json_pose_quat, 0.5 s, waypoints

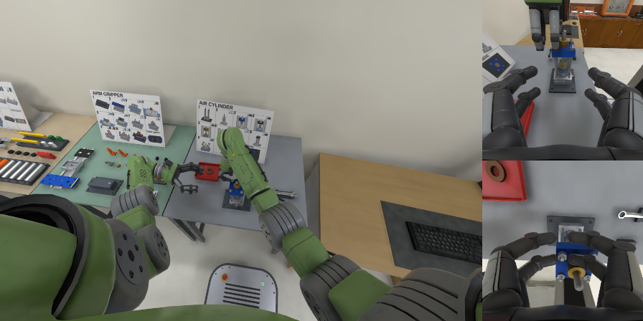R 501 106 148, 0 0 -100, 7 -100 0, 14, tips 18 -15 131, 18 15 130, -18 15 130, -18 -15 130. L 461 259 159, 0 -97 -26, -100 0 0, 72, tips 18 44 147, 18 -44 147, -18 -43 147, -18 44 146. Base. Camera 107 13 843, 58 8 -81, 14 -99 0
{"right": {"position": [0.501, 0.106, 0.148], "rotation": [0.000, 0.999, 0.036, -0.002], "gripper": 0.014, "thumb": [0.018, -0.015, 0.131], "index": [0.018, 0.015, 0.130], "middle": [-0.018, 0.015, 0.130], "ring": [-0.018, -0.015, 0.130]}, "left": {"position": [0.461, 0.259, 0.159], "rotation": [0.431, 0.560, -0.560, 0.431], "gripper": 0.072, "thumb": [0.018, 0.044, 0.147], "index": [0.018, -0.044, 0.147], "middle": [-0.018, -0.043, 0.147], "ring": [-0.018, 0.044, 0.146]}, "base": [0.000, 0.000, 0.000]}

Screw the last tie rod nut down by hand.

{"right": {"position": [0.498, 0.113, 0.149], "rotation": [0.001, 0.970, 0.245, 0.001], "gripper": 0.015, "thumb": [0.018, -0.016, 0.131], "index": [0.018, 0.016, 0.131], "middle": [-0.018, 0.016, 0.131]}, "left": {"position": [0.461, 0.259, 0.160], "middle": [-0.018, -0.044, 0.147], "ring": [-0.018, 0.044, 0.147]}}
